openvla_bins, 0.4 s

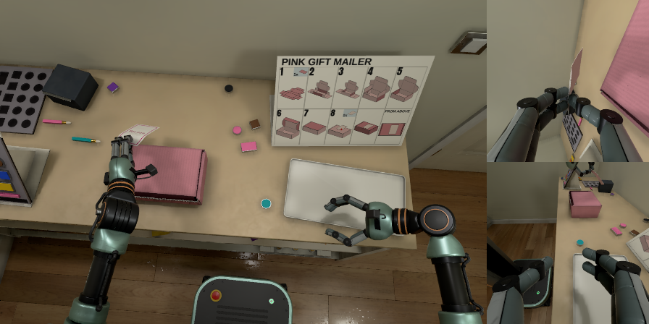R 226 147 855, -84 7 54, 10 -95 28, 44, tips 0 -31 145, 12 30 146, -12 30 147. L -309 -48 885, -17 -71 69, 6 69 72, 0, tips 0 8 145, 12 -6 146, -12 -6 147. Base. Camera 1004, 0 -34 -94

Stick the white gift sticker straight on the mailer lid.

127 128 128 128 127 128 88 128 128 128 128 128 128 128 128 128 127 128 128 128 128 128 0 128 128 128 128 128 128 128 128 128 121 85 128
